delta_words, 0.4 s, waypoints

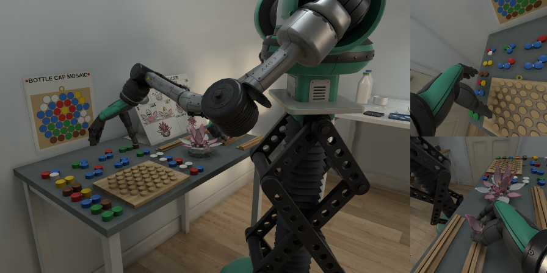R 103 440 1285, 57 75 -34, -55 4 -84, 21, tips 15 22 124, 15 72 126, 6 43 74, -10 40 66, -21 39 59. L -270 310 868, 0 100 0, 100 0 0, 96, tips 15 12 123, 21 -106 124, 4 -106 125, -13 -107 122, -28 -104 102. Base. Camera 476, 0 32 95, 100 -1 0

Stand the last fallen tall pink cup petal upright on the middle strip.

R left 5 up 23 away 4 open 2t500498500i500501500m500500500r500500500l500500500 L right 0 tipaway 0 B500500500
